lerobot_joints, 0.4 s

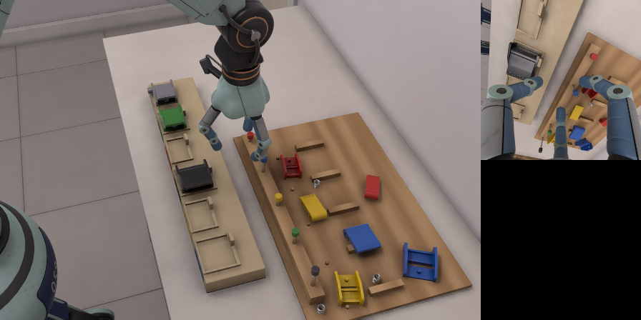R joints -11 18 111 0 44 14, 430 94 111, 0 2 -100, 100 -5 0, 66, tips 0 -40 146, 36 21 146, -35 21 146. Torso joints 280. Base. Camera 273 -580 794, 16 67 -73, 97 -23 0
{"j1.pos": -11.4, "j2.pos": 18.4, "j3.pos": 110.5, "j4.pos": -0.4, "j5.pos": 43.5, "j6.pos": 14.2, "grip.pos": 46, "thumb_x.pos": 0.0, "thumb_y.pos": -40.3, "thumb_z.pos": 146.2, "index_x.pos": 35.8, "index_y.pos": 20.6, "index_z.pos": 146.3, "middle_x.pos": -35.4, "middle_y.pos": 20.6, "middle_z.pos": 146.3, "t1.pos": 280.0, "forward.pos": 0.0, "left.pos": 0.0, "turn_left.pos": 0.0}

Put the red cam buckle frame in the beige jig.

{"j1.pos": -10.8, "j2.pos": 23.3, "j3.pos": 101.7, "j4.pos": 0.1, "j5.pos": 50.0, "j6.pos": -15.3, "grip.pos": 46, "thumb_x.pos": 0.0, "thumb_y.pos": -40.3, "thumb_z.pos": 146.2, "index_x.pos": 35.9, "index_y.pos": 20.7, "index_z.pos": 146.3, "middle_x.pos": -35.7, "middle_y.pos": 20.6, "middle_z.pos": 146.2, "t1.pos": 280.0, "forward.pos": 0.0, "left.pos": 0.1, "turn_left.pos": 0.0}
